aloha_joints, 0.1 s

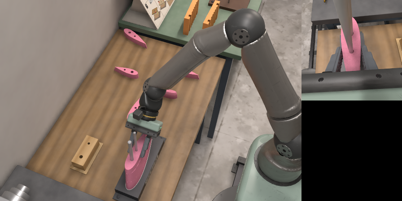R joints 22 34 25 117 49 43 50, 493 151 920, 1 71 -70, 100 -1 1, 36. Torso joints 508. Base. Camera 221 639 1985, 24 -53 -81, -92 -38 -2
[0.383, 0.590, 0.445, 2.041, 0.860, 0.758, 0.867, 0.32, 0.508, 0.000, 0.000, 0.000]

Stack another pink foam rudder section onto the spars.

[0.382, 0.600, 0.445, 2.041, 0.862, 0.750, 0.860, 0.23, 0.508, 0.000, 0.000, 0.000]
